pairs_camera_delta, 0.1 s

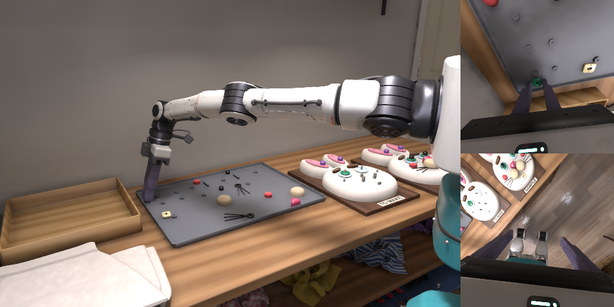R 676 -138 791, 3 94 33, 89 12 -43, 128. L -251 125 1062, -25 95 20, 41 29 -87, 28. Base. Camera 1238, -3 -94 -33

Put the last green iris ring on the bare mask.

R: position x=+0 y=+0 z=+0 | L: position x=+0 y=-12 z=-5 rotation rx=+0.0 ry=+0.0 rz=-0.1 grip=-9 | base forward=+0 left=+0 turn_left=+0.0
